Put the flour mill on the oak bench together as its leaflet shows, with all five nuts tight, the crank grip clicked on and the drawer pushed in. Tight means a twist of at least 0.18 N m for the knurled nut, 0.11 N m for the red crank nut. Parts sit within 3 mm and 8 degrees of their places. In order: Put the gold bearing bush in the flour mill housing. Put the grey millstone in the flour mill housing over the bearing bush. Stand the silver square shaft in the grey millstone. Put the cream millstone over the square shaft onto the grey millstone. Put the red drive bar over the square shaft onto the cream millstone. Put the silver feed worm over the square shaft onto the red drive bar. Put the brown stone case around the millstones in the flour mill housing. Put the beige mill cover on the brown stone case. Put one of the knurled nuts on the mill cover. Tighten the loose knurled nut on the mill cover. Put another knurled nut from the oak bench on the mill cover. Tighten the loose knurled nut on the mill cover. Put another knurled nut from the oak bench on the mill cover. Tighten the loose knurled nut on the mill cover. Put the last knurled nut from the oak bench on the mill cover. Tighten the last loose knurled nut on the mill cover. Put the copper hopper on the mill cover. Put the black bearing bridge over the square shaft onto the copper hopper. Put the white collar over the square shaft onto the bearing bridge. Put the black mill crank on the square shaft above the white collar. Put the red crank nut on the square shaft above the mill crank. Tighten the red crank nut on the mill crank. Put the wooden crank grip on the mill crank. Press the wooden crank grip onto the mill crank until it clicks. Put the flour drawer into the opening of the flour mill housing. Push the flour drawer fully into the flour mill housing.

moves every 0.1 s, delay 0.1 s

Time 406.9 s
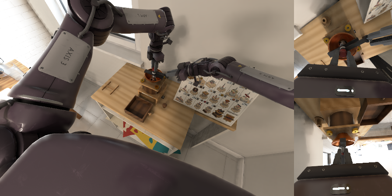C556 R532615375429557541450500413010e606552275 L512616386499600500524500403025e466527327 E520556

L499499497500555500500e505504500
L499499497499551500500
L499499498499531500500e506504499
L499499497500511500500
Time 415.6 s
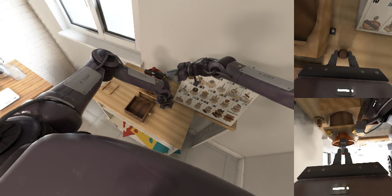C556 R532615376429557541450500413010e606552276 L534673353517593533589500455032e461563331 E520556

L496478497
L493473494500501500500
L490469492
L488466490
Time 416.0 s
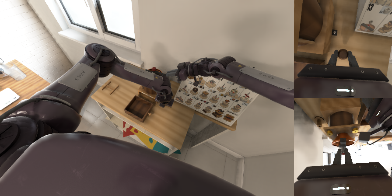C556 R532615376429557541450500413010e605552276 L532662351517593533589500454032e455557332 E520556

L485461489e484475503
L484456488500501500500
L485453491
L488452497500501501500
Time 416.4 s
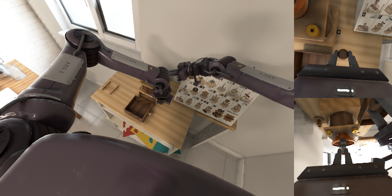C556 R532615376429557541450500413010e606552276 L527646347518593533588499453032e448547333 E520556

L493452505500501501500
L497453513500501501500
L502455520500501500500
L506457524500501500500e500480496
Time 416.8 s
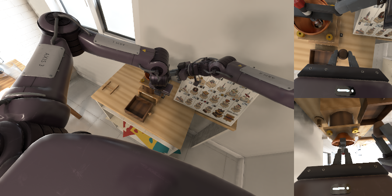C556 R532615376429557541450500413010e606552276 L523625350518593533588500452032e441537331 E520556

L507461526500501500500e505480496
L509465527500501500500e507485497
L508472525
L507479522
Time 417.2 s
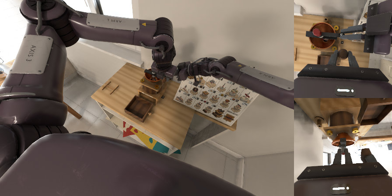C556 R532615376429557541450500413010e606552276 L526608362519593533587500451032e442529330 E520556

L506491518
L504503514501501500500
L502508507
L500507501
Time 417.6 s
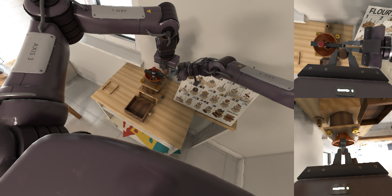C556 R532615376429557541450500413010e606552276 L529604370518593532587500450032e445528330 E520556

L499504499500500500500
L499501498
hold
hold
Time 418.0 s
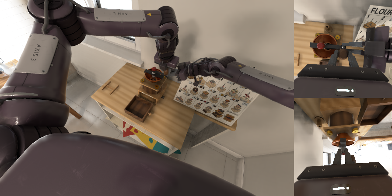C556 R532615376429557541450500413010e606552276 L529606371519593533586500450032e446529330 E520556

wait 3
L499501498
hold
hold
L500500499
hold
